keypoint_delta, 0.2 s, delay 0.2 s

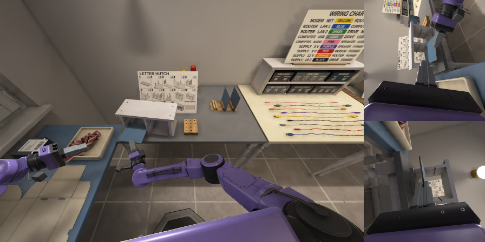R -283 597 370, -45 0 89, 0 -100 0, 3. L -437 480 273, 72 31 62, -24 95 -20, 0. Base. Head -10 48. Camera 659, 0 74 67, 100 0 0

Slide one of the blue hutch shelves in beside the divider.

R501500511501494499501503499 L500500500500504499502495501 B500500500
